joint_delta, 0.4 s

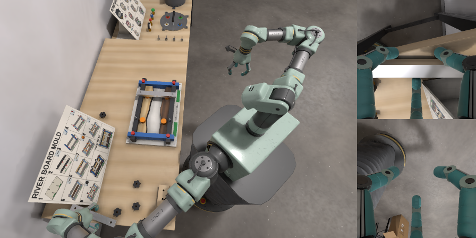R joints 119 76 -108 131 -116 113 -56, 334 -353 170, 0 0 -100, -29 -96 0, 64, tips 0 -40 147, 35 20 147, -35 20 146. L joints 77 98 -98 75 -107 84 12, 244 719 17, 0 0 -100, 48 88 -1, 66, tips 0 41 147, 35 -20 146, -35 -20 147. Torso joints 378. Base. Camera 6 358 1002, 34 -27 -90, -65 -76 -1

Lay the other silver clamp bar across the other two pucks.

R500500500500500500500499t500499499i500500500m499500500 L499498497494502493504490t500495500i495503500m505503499 B500500500
